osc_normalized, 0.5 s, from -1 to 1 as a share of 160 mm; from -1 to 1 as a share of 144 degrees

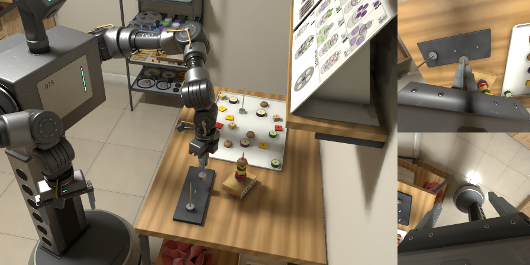R 402 -310 223, 0 0 -100, -57 -82 0, 110. L 585 117 137, -1 0 -100, 12 99 0, 4. Base. Camera 1005 -741 1053, -35 69 -63, 88 48 3

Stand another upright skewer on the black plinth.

[0.000, 0.000, 0.000, 0.000, 0.000, 0.000, -1.00, 0.003, -0.146, 0.008, -0.002, -0.002, 0.071, 1.00, 0.000, 0.000, 0.000]
